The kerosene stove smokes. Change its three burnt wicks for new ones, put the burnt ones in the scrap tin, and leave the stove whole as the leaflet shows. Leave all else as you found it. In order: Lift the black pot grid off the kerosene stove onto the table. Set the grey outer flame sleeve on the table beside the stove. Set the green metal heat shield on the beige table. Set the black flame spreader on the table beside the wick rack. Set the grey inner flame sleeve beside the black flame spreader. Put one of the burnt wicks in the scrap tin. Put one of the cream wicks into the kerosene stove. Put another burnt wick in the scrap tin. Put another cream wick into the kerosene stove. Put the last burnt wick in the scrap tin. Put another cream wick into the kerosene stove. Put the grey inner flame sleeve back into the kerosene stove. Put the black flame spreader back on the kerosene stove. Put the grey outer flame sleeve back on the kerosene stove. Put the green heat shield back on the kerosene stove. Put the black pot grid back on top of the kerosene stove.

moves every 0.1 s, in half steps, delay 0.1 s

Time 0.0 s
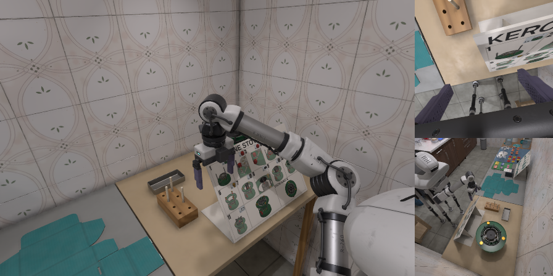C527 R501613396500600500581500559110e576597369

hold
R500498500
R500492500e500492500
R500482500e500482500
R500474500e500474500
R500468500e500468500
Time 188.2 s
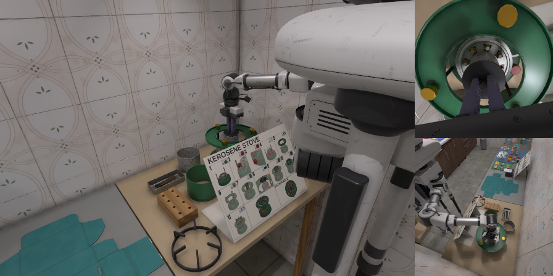C527 R523621498500600500559500420013e594554443

R503506500
R503504500
hold
hold
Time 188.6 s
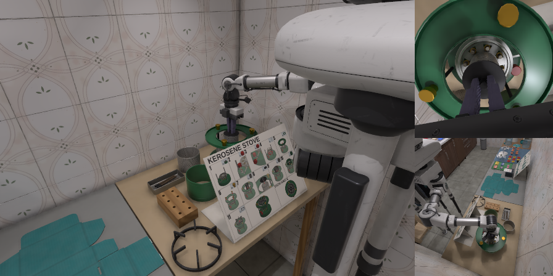C527 R523622498500600500559500420013e594554443

R500502500
R500500500
hold
hold
R500500500500500500515
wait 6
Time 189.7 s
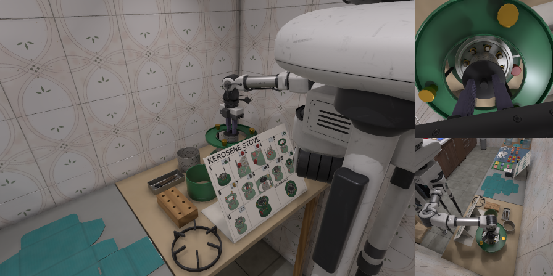C527 R523622498500600500560500420028e594554443

hold
R500486500
R497468500500500500540
R489452501500500500540
R474448500500500500540
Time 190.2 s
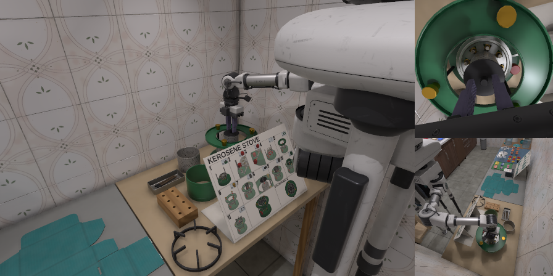C527 R523618498500600500559500420028e594552443

R444466498500500500540
R417488497500500500539
R405502499
R403506501
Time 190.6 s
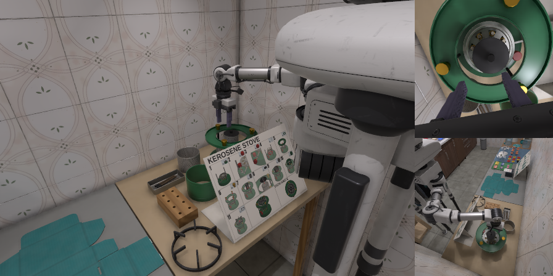C527 R512611498500600500560500420067e585550445

R403506501
R400504498
R400504498
R402506500
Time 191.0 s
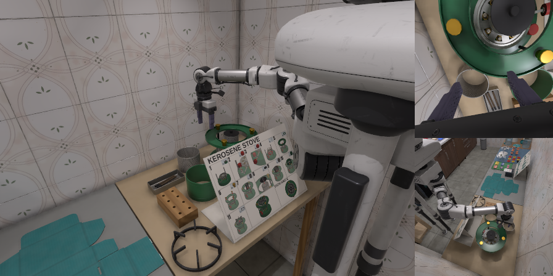C527 R491612498500600500559500420077e566552449

R410522499
R424542497
R456564500
R483580502
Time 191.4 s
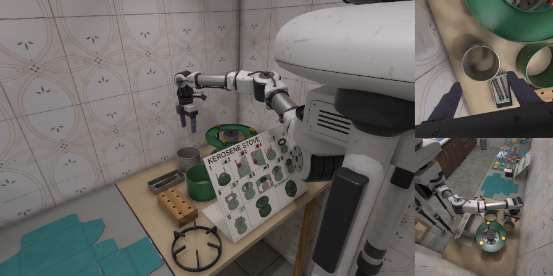C527 R471617498500600500559500420077e547557449

R497586503
R502584501
R502572501
R502554501
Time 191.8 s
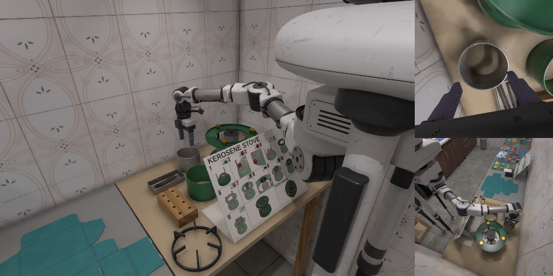C527 R469635498500600500559500420077e545566450

R500528500
hold
hold
R500506500
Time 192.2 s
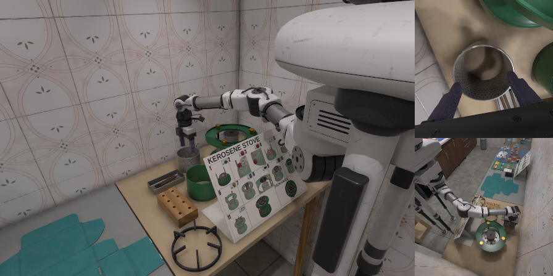C527 R469642498500600500559500420077e545570450

R500514500
R500522500
R500526500
R500530500
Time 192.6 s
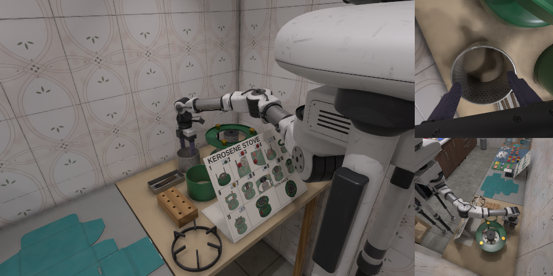C527 R469646498500600500559500420077e545571450

R498530499
R498524499
R499516502
hold
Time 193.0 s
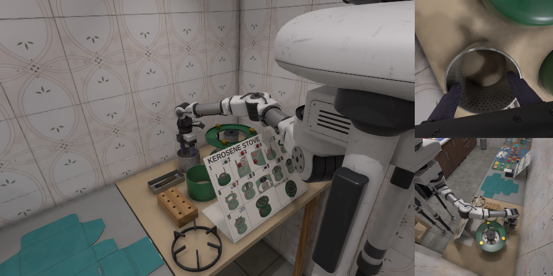C527 R469651498500600500559500420077e544574450

R500502500
hold
hold
R500500500500500500517
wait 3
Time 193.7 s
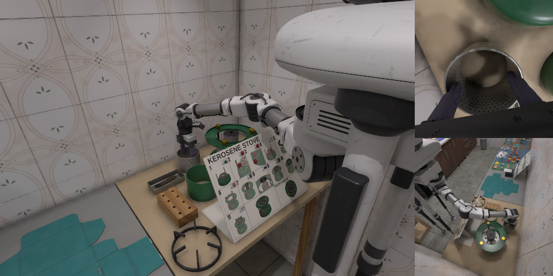C527 R469652498500600500559500420077e544575450

hold
hold
hold
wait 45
R502480501
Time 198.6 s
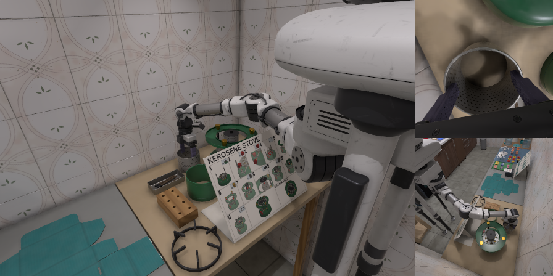C527 R469652498500600500559500420088e544575450

R503456500
R501432498
R500420497
R497410500
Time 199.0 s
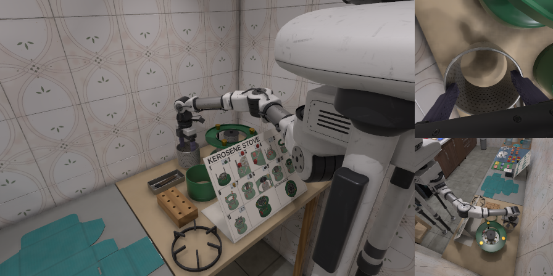C527 R469641498500600500559500420088e545570451

R497410500
R498410499
R501412498
R501410498
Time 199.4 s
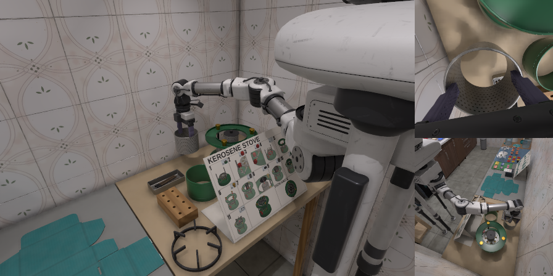C527 R469622498500600500560500420088e545561450

R503412500
R503414500
R510418500
R536434501
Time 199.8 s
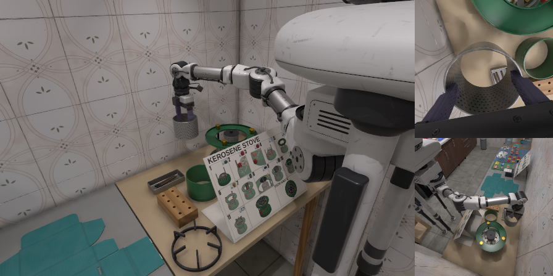C527 R470603498500600500559500420088e545552448

R564454501
R586476503
R594490502e589478495
R598500500
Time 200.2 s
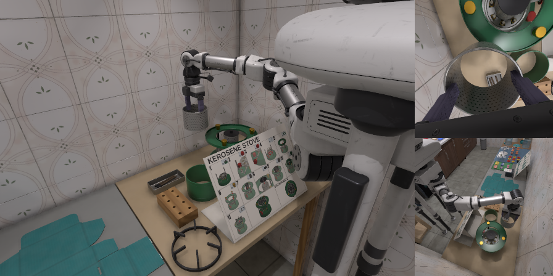C527 R484595498500600501559501420088e556546447

R598500500
R598500500
R598500500
R598500500
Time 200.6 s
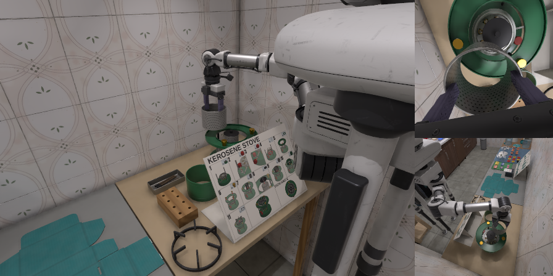C527 R506595498500600501560501420088e576543445

R594504499
R564528501
R530552501
R507566501
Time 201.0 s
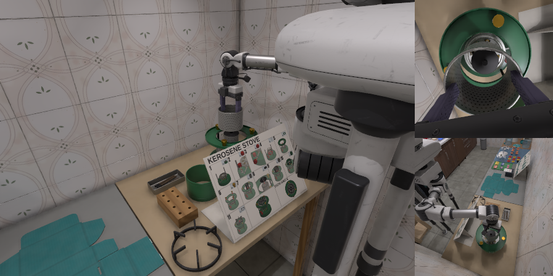C527 R522599498500600501560501420088e592543440

R503566500
R501564498
R501562498
R500552500
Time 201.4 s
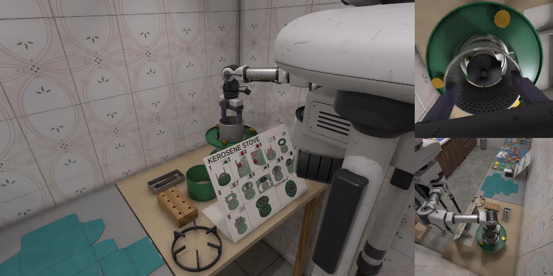C527 R523613498500600500560500420088e594550442

R499538502
R498520499
hold
hold
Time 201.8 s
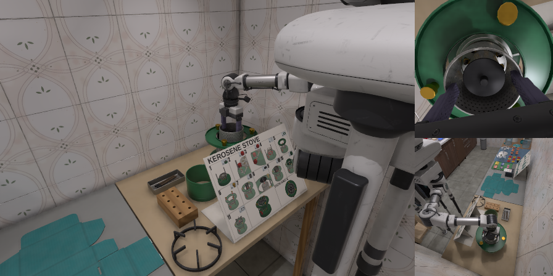C527 R522621498500600500560500420088e594554443

hold
hold
hold
R502498501
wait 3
R500502500
R500506500
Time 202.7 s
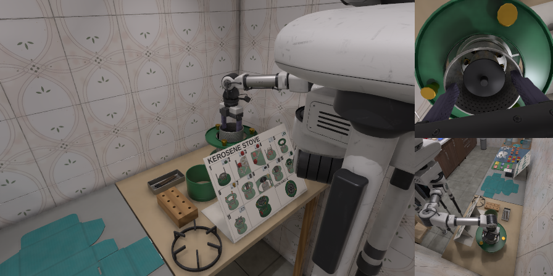C527 R523620498500600500559500420088e594554443

R499512502
R499514502
R500512500
R500508500
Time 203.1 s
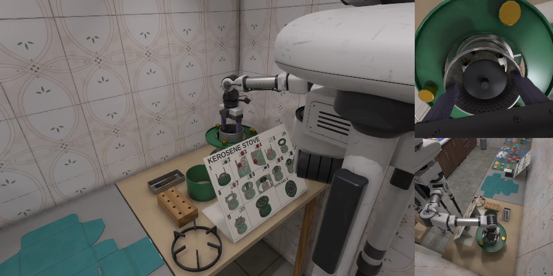C527 R522623498500600500559500420088e594555443

R500504500
hold
hold
hold
R500510497
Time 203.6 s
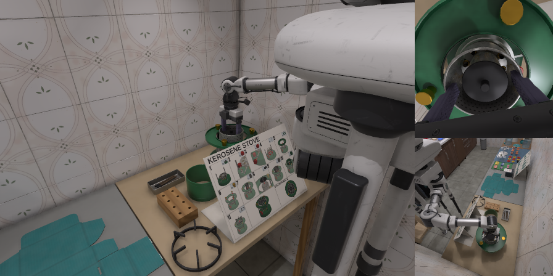C527 R522624498500600500559500420088e594556443

R499520494
R501516496
hold
R500502500
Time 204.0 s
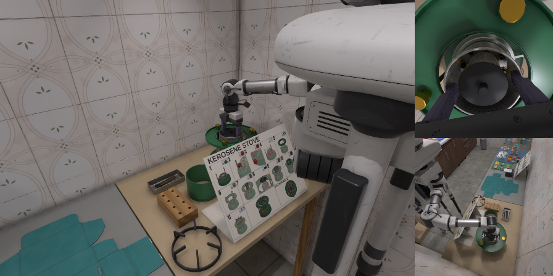C527 R522627497500600500559500420088e594557443

hold
hold
R499502502
hold
R499504502
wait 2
R499504502500500500490
hold
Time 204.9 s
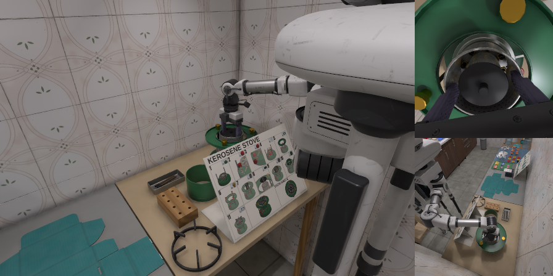C527 R522627498500600500559500420088e594557444

hold
hold
hold
hold
R501480498
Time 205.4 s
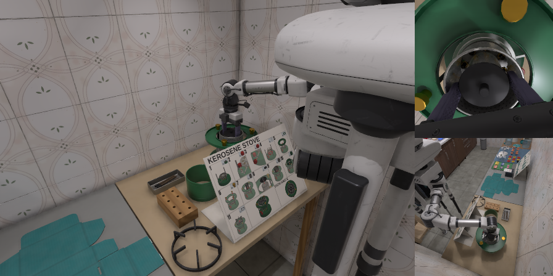C527 R522627498500600500559500420078e594557444

R501460498
R501440498
R500430497
R492434488500508500500
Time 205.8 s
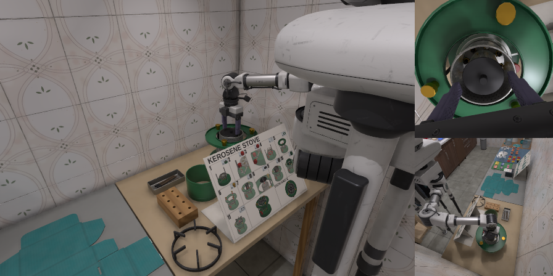C527 R522618497500600501559500420078e594553443

R482448475500516500500
R471468463500526500500
R463488457498532499460
R460500451497536500460
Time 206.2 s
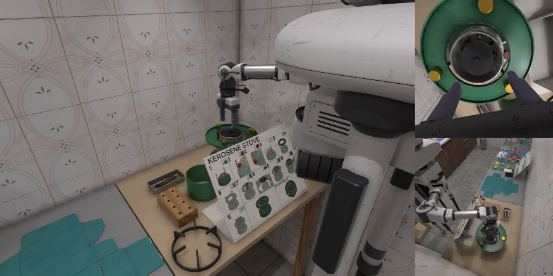C527 R518608491500600501547501412078e593546441

R459502449500536500460e490494502
R458500447500536500460e491506508
R456500446500536500461e486504507
R456502446500536500500e482492503
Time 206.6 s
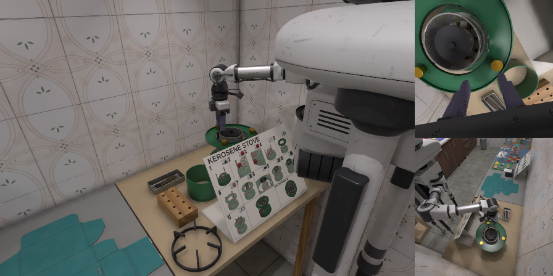C527 R509608480500600500522500402040e591545442

R456502446500536500500e477488502
R456500446499536502500e480506509
R458500447499538502500e478514511
R458502447500538500500e475502508
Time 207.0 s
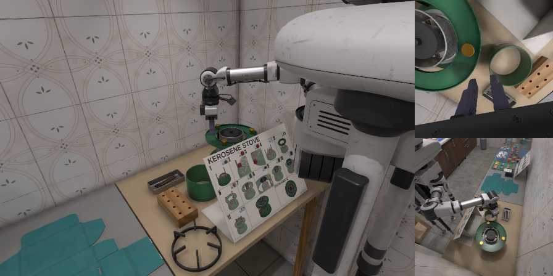C527 R499608469500600500494500400022e586545443

R458502447500536500500e471488504
R458500447500536500500e469492506
R458498450500536500500e467514512
R458500450499536502500e467514512
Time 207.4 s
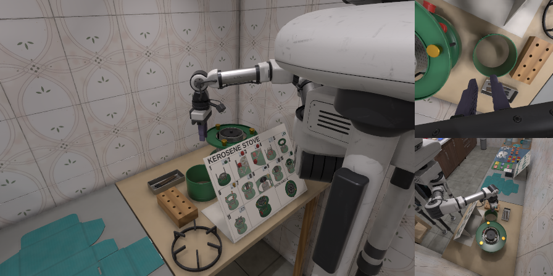C527 R490608457500600501467501406022e580544444

R461506450499536502500
R464520450500534500500
R465534451500530500500
R470548457500526500500
